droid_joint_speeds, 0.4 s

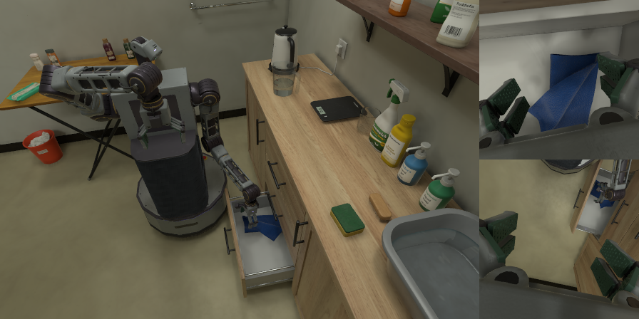R joints 138 4 -108 69 139 -98 60, 502 78 996, 0 0 -100, 0 100 0, 112. L joints -12 -6 24 95 6 -84 77, 357 370 227, 1 -11 -99, -98 -20 1, 107. Torso joints 22. Camera 1247 231 1578, -71 9 -69, 18 98 -6

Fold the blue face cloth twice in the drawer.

[0.00, 0.00, 0.00, 0.00, 0.00, 0.00, 0.00, 0.00, 0.12, 0.01, -0.07, -0.03, -0.28, 0.01, 0.22, 0.00, 0.000]
